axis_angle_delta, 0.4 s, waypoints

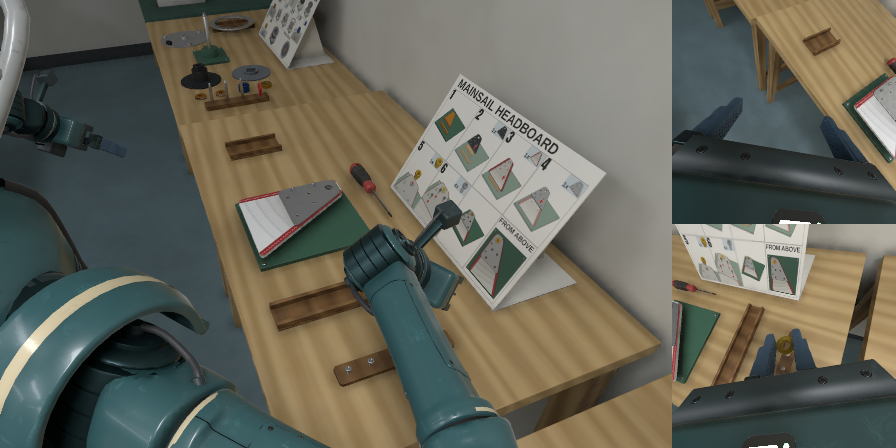R 444 -361 1029, 70 -10 -71, -14 -99 0, 23. L 446 365 1030, 70 11 -71, 15 -99 0, 110. Base. Camera -56 -501 1541, 66 40 -63, 52 -86 0

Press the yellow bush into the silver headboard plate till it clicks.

right position: 0.0 0.0 0.0; gripper: 0.1
left position: 0.0 0.0 0.0; rotation: -0.88 -0.42 -0.23 0.1
base: 3.4 5.7 -5.3
